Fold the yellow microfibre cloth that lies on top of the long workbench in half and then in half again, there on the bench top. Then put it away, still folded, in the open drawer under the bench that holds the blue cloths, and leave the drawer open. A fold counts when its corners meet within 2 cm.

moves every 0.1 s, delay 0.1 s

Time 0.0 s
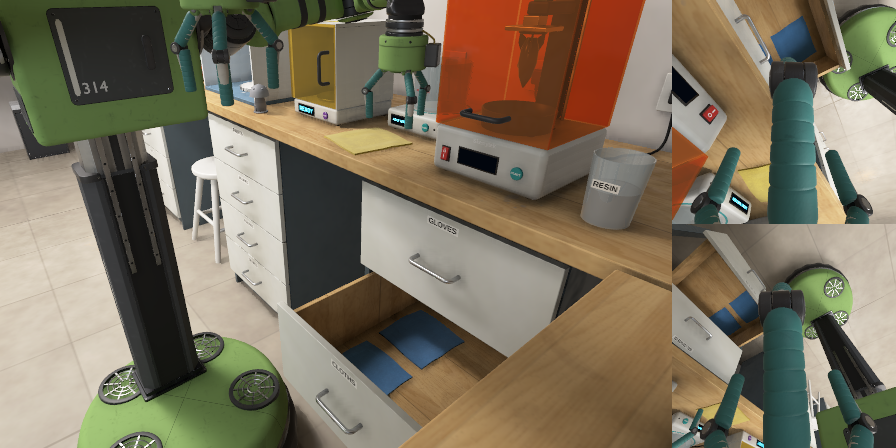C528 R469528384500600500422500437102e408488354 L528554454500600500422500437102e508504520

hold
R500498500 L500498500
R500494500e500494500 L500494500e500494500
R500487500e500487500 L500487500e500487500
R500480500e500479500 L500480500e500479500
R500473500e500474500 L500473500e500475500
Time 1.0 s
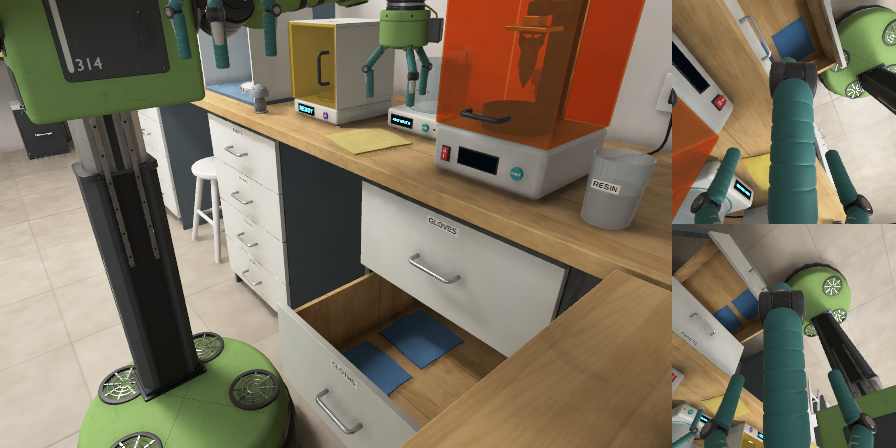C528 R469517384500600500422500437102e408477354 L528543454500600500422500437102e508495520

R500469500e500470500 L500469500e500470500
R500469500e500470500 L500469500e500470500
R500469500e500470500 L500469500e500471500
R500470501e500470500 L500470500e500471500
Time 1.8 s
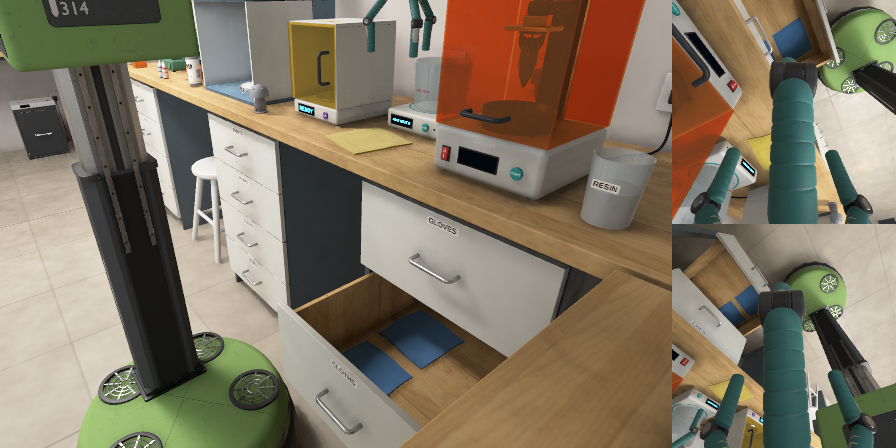C528 R469498384500600500422500437102e408459354 L528524454500600500422500437102e508477520

R500471500e500471500 L500471500e500471500
R500471500e500471500 L500472500e500471500
R500473500e500472499 L500474500e500470500
R500478500e500475498 L500478500e499469501
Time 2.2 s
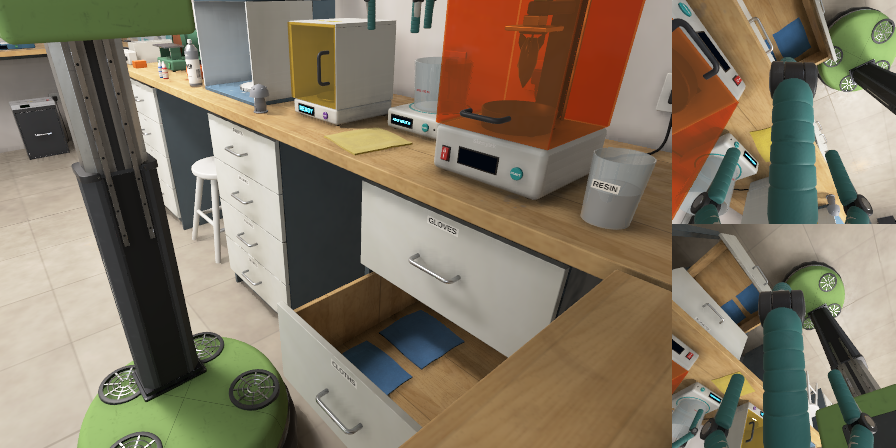C528 R469489384500600500422500437102e408449354 L528515454500600500422500437102e508468520

R500485500e500482498 L500485500e499476501
hold
hold
hold
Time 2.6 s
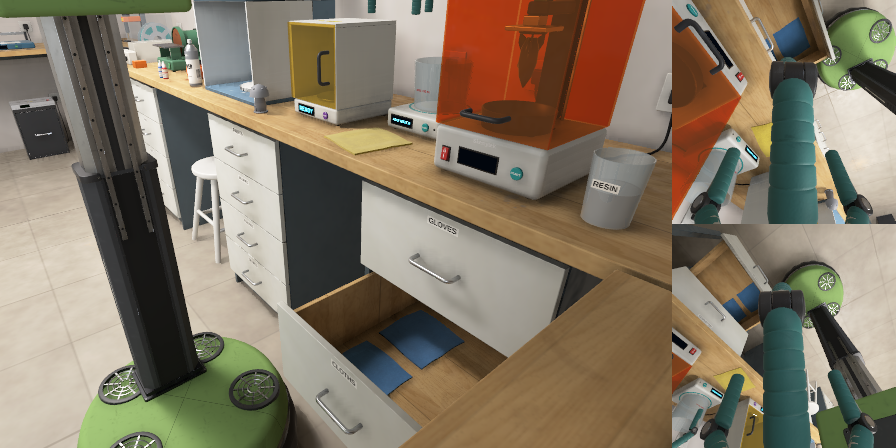C528 R469483384500600500422500437102e408443354 L528509454500600500422500437102e508460520

hold
hold
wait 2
R500500500 L499501498
L498504495499502500500
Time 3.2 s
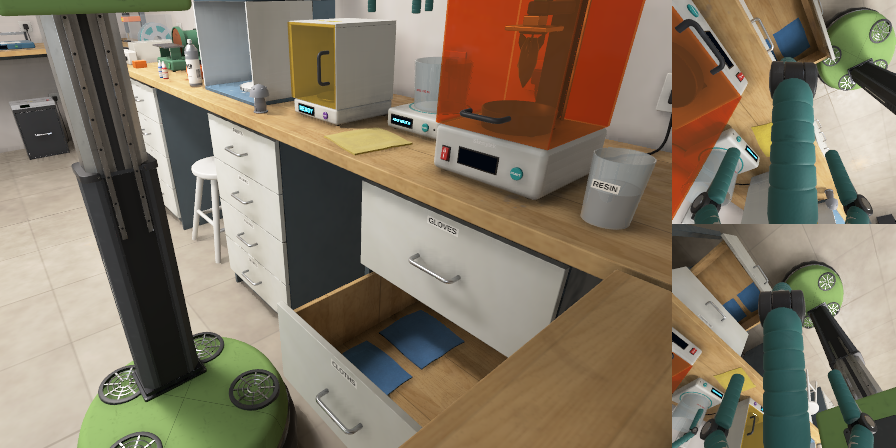C528 R469483384500600500422500437102e408443354 L528509454500600500422500437102e508459520

L497508490498503501500
L496512486497504501500
L494517481495505502500
Re500501500 L492521479494505502500e507533491
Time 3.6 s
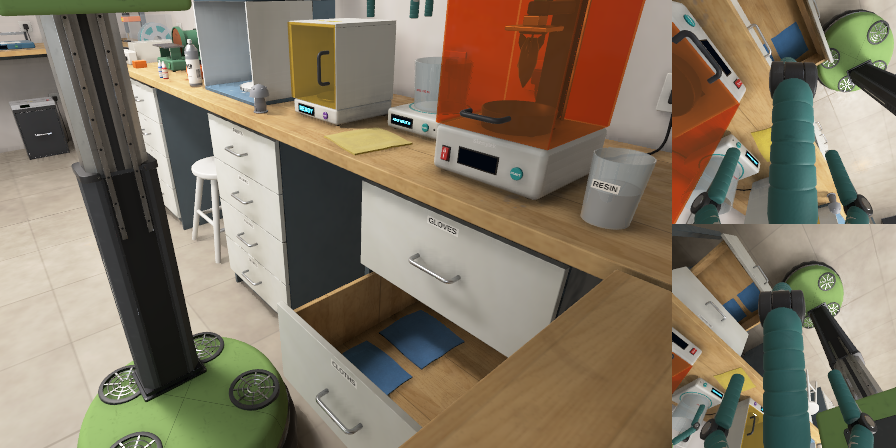C528 R469483384500600500422500437102e408443354 L527512451499600498420498440102e509463519

L490525477492504503500e505540490
L488528477491503503500e501550493
L487530479490500504500e496556495
L487532482489498505500e490561496
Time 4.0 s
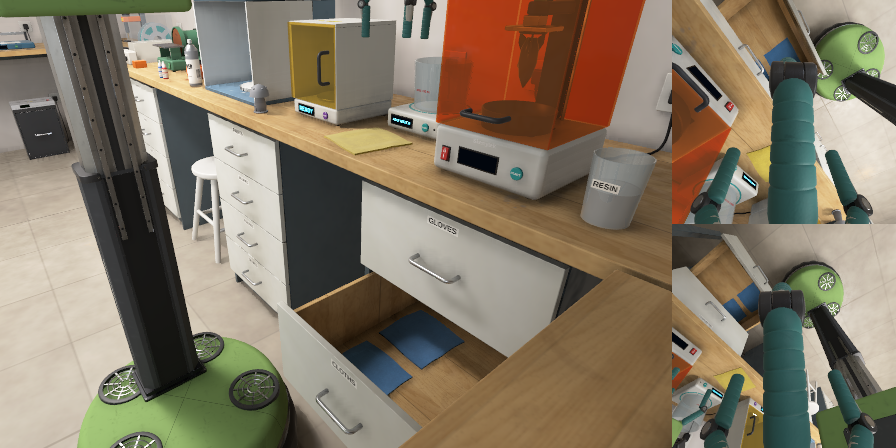C528 R469483384500600500422500437102e408443354 L524520443496599490418491444102e511475516

L488534488489494506500e482565499
L490537496489490506500e472567505
L493539506490485506500e462565510
L495541517491481506500e452562515
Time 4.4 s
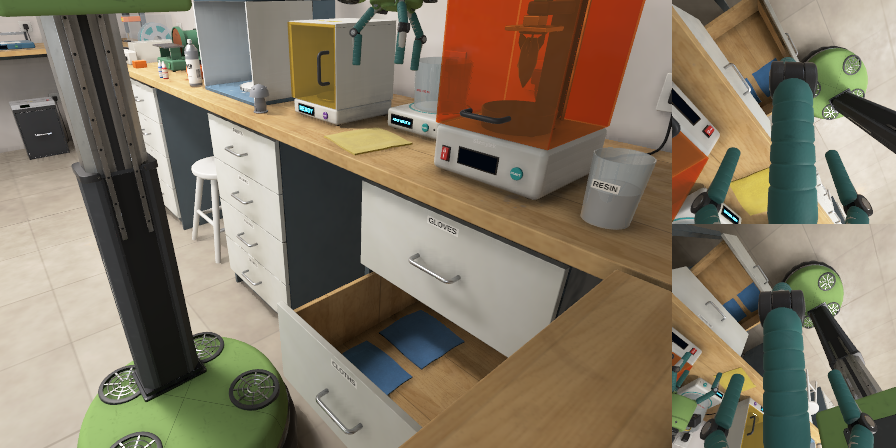C528 R469483384500600500422500437102e408443354 L521530440491597477422479441102e507494516

L496542530494476505500e442557519
L496544543497473505500e435549522
L495544557501470505500e429540524
L493543569504468505500e425531524
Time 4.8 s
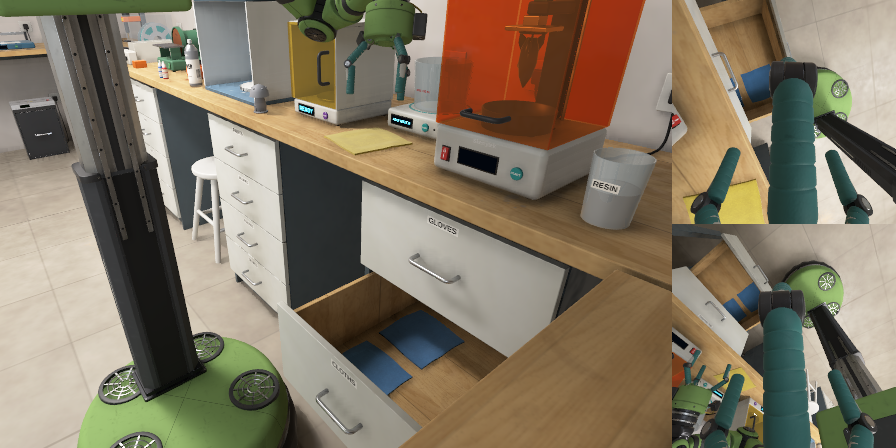C528 R469483384500600500422500437102e408443354 L519543449492594468440470426102e491513520

L490541579508467504500e423521524
L485537587511467504500e423512523
L480532591514469503500e426503521
L475525592515470503500e430497518
